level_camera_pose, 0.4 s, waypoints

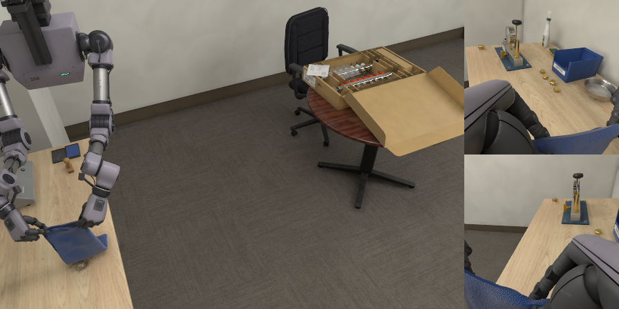R -720 1097 884, 57 78 27, 33 8 -94, 1, tips 15 29 125, 20 46 124, 5 45 63, -12 43 56, -28 40 50. L -605 1096 915, -64 76 -7, -20 -8 98, 1, tips 14 -29 125, 20 -45 124, 5 -45 63, -12 -43 56, -28 -40 51. Base. Camera 1322, -3 65 76, 100 4 0
R320774471557578527533508406001t500500500i500500500m500500500r500500500l500500500 L349774479436576493480492598001t500500500i500500500m500500500r500500500l500500500 B500500500

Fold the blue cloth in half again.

R322788467562578512531490405000t501514497i499488495 L351787474440578480479509597000t502486496i499511495
